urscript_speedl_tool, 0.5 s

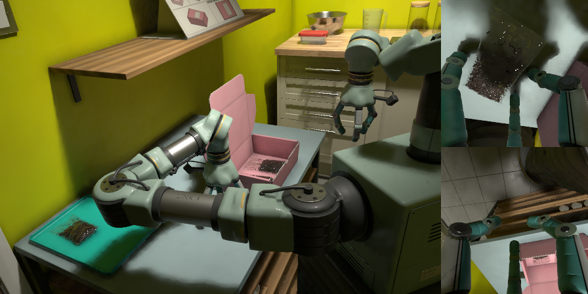R 346 470 899, -1 100 0, -95 -1 -31, 47, tips 0 -32 146, 27 16 146, -27 16 146. L -39 596 759, 1 100 -2, -25 2 97, 83, tips 0 32 146, 73 -43 146, -28 -16 147. Base. Camera 1413, -4 48 88, 100 8 0

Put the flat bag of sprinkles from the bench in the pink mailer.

speedl(in_tool([0.000, 0.000, 0.000, 0.00, 0.00, 0.00]), a=5) # right
rq_move(171) # right
set_thumb([0.000, 0.000, 0.000]) # right
set_index([0.000, 0.000, 0.000]) # right
set_middle([0.000, 0.000, 0.000]) # right
speedl(in_tool([0.056, -0.039, 0.000, 0.00, 0.00, -0.11]), a=5) # left
rq_move(106) # left
set_thumb([0.000, 0.000, 0.000]) # left
set_index([0.000, 0.000, 0.000]) # left
set_middle([0.000, 0.000, 0.000]) # left
set_base([0.000, 0.000, 0.000])
